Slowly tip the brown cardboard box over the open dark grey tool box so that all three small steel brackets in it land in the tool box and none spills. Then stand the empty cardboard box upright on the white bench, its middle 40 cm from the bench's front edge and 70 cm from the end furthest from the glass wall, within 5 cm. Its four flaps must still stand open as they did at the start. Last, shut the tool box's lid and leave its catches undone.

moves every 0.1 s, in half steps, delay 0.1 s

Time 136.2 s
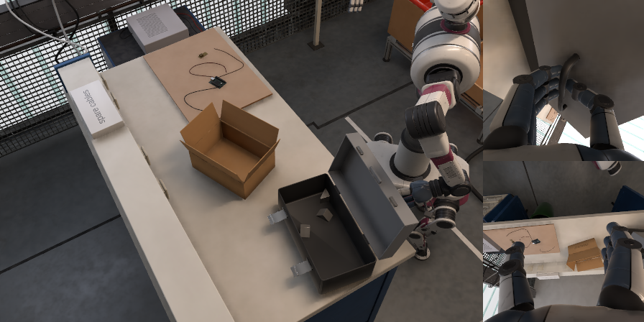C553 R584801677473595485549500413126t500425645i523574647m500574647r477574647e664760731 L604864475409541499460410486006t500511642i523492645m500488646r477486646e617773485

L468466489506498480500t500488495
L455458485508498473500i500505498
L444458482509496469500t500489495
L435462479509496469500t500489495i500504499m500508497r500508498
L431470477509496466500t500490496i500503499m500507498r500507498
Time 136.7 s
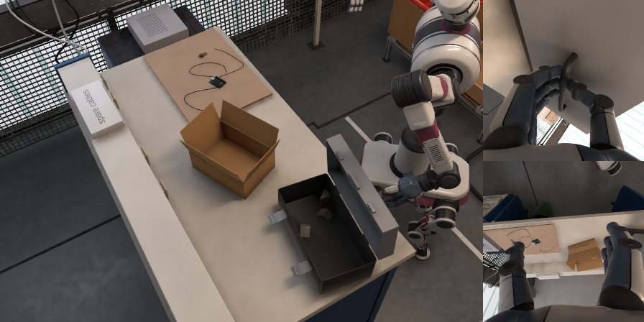C553 R584801677473595485549500413126t500425645i523574647m500574647r477574647e664760731 L594856471420560501441422479005t500512643i523492645m500489646r477487646e608759503

L430478476509498466500t500491496m500506498r500506498e446494585
L428488477509498466500t500492497i500502499m500505498e446512568
L427498476508496468500t500493497e452522551
L430506476508496468500e455534537
L431514477508496468500r500506499e456544523
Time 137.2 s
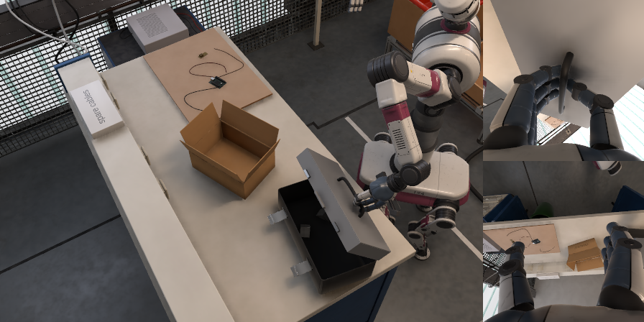C553 R584801677473595485549500413126t500425645i523574647m500574647r477574647e664760731 L575853464442582506421446472004t500511643i523492645m500490646r477488646e594758523

L434522477508498468500i500501500m500503499r500505499e457552510
L438528479509498469500e460558499
L451528483508498473500
L466526488505498479500t500494498
L478520491503498486500t500495498m500502500r500504499
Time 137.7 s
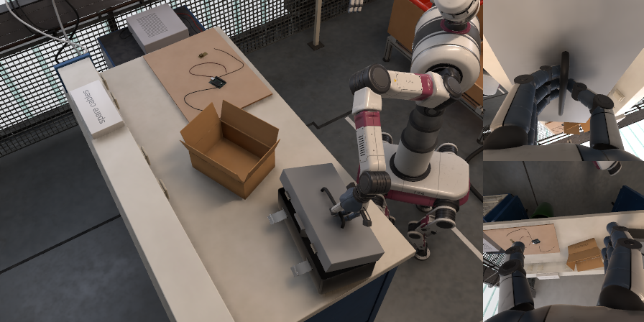C553 R584801677473595485549500413126t500425645i523574647m500574647r477574647e664760731 L560860459467594512409472468003t500511643i523492645m500491645r477488646e583772525

L485514495503498489500m500501500r500503499
L490510496503500492500t500496498
L494508497502500496500t500497499i500499500r500502499
L497504500501500499500m500499500
L500502500501500499500t500497499
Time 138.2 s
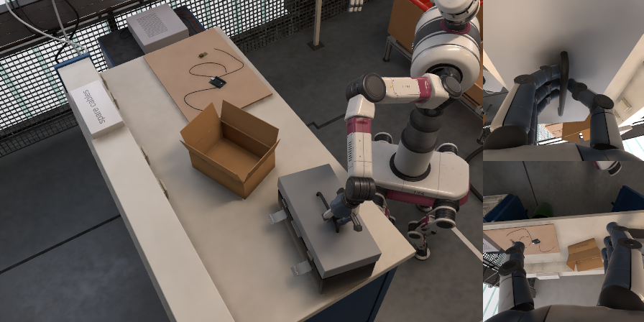C553 R584801677473595485549500413126t500425645i523574647m500574647r477574647e664760731 L556864457476596513407481467004t500512644i523492645m500491646r477489646e581779523

L500500500501500499500r500501500
L500500500501500499500m500501500
L500500500501500499500i500501500
L501502499501500499500
L501500499501500499500r500501500
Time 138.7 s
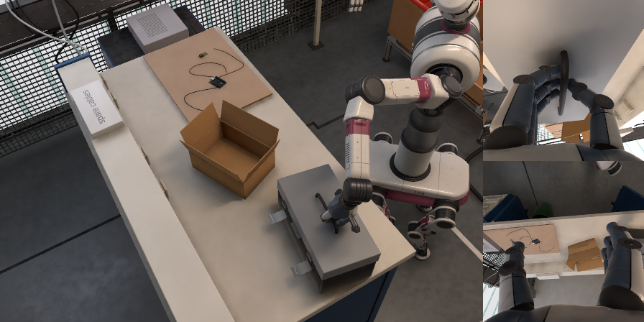C553 R584801677473595485549500413126t500425645i523574647m500574647r477574647e664760731 L555865457478596514407483467005t500513644i523491646m500490646r477488646e580781523

L500500500t500497499
L500500500500500497500t500498499
L501500499i500500501
L501500499t500498499m500499500r500499500
L500502500501500499500t500498499
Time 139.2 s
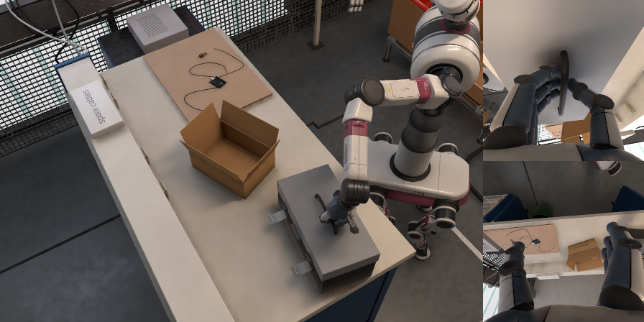C553 R584801677473595485549500413126t500425645i523574647m500574647r477574647e664760731 L554865457480597515407485467006t500513644i523491646m500490646r477488647e580782522

Lt500499500i500499500r500501500
L499502499r500501500
L499504499500500497500t500500501i500497500m500499501
L500500500500500500500
Lm500499500
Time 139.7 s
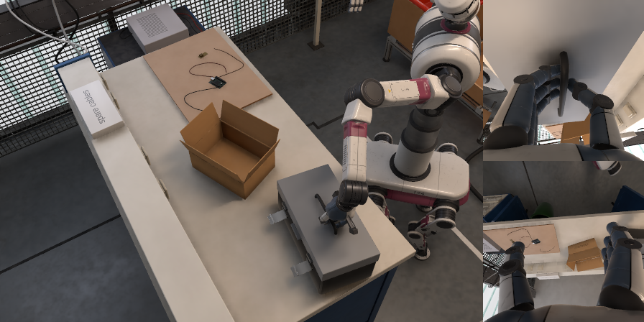C553 R584801677473595485549500413126t500425645i523574647m500574647r477574647e664760731 L554866457481597515406487467007t500513645i523490646m500489647r477489647e580783521

hold
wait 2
Lt500501500i500498500m500498500r500498500
Lt500510500i500490500m500490500r500490500
Lt500515500i500485500m500485500r500485500
Li500488500
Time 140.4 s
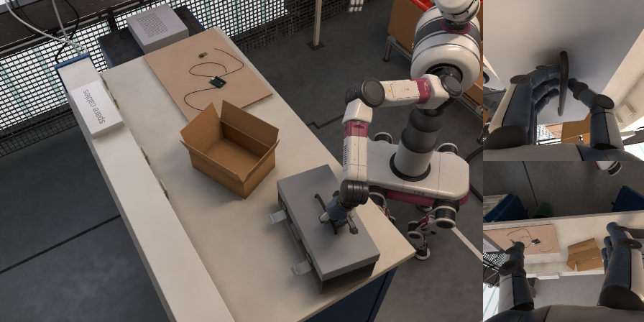C553 R584801677473595485549500413126t500425645i523574647m500574647r477574647e664760731 L554866457480597515407486467015t500517645i523485646m500484646r477484647e580783521

Li500488501
Li500491501
Li500491501
hold
Lt500501500i500492501m500499500r500499500
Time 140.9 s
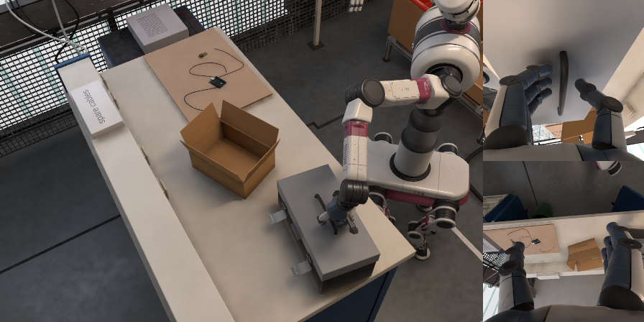C553 R584801677473595485549500413126t500425645i523574647m500574647r477574647e664760731 L554866457481597515407486467037t500528645i523474646m500473646r477473647e580783521

L504490499t500510500i500483500m500491500r500491500
L507474496t500518500i500473499m500482500r500482500
L514452495t500525500i500474499m500475500r500475500
L523430495t500528500i500479500m500475500r500474500
L531412495t500530499i500484501m500472500r500476500e517458509
